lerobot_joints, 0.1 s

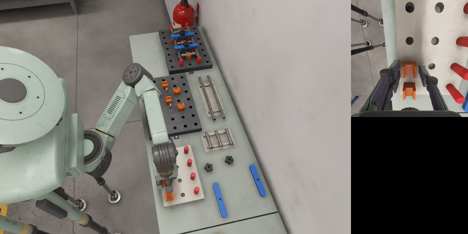R joints -54 110 66 138 59 90 2, 490 -109 49, 0 0 -100, 100 0 0, 41. Torso joints 581. Base. Camera 462 -431 1006, 11 54 -84, 98 -20 0
{"j1.pos": -53.8, "j2.pos": 109.7, "j3.pos": 66.1, "j4.pos": 137.8, "j5.pos": 59.4, "j6.pos": 90.1, "j7.pos": 1.7, "grip.pos": 35, "t1.pos": 581.1, "forward.pos": 0.0, "left.pos": 0.0, "turn_left.pos": 0.0}

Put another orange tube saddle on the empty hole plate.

{"j1.pos": -53.8, "j2.pos": 109.7, "j3.pos": 66.1, "j4.pos": 137.8, "j5.pos": 59.4, "j6.pos": 90.1, "j7.pos": 1.7, "grip.pos": 1, "t1.pos": 581.1, "forward.pos": 0.0, "left.pos": 0.0, "turn_left.pos": 0.0}
